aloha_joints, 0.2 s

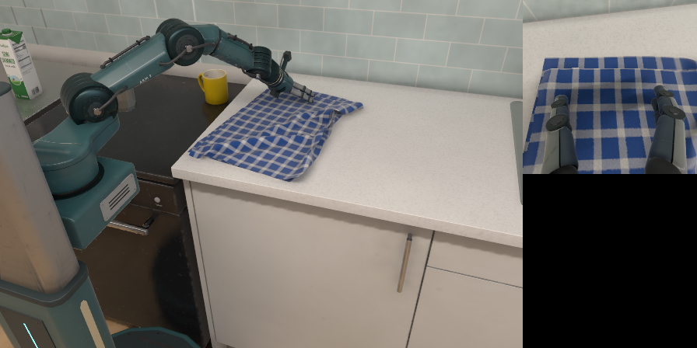R joints -8 45 63 62 55 20 15, 704 -275 81, 70 -17 -70, -17 -98 6, 106, tips 0 -64 123, 10 63 123, -10 63 123. Torso joints 695. Camera -503 -665 699, 75 31 -58, 36 -93 -4
[-0.145, 0.785, 1.091, 1.080, 0.959, 0.355, 0.268, 1.00, 0.000, -0.064, 0.123, 0.010, 0.063, 0.123, -0.010, 0.063, 0.123, 0.695]

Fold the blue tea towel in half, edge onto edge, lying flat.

[-0.141, 0.781, 1.095, 1.077, 0.960, 0.357, 0.271, 1.00, 0.000, -0.064, 0.123, 0.010, 0.062, 0.123, -0.010, 0.062, 0.123, 0.695]
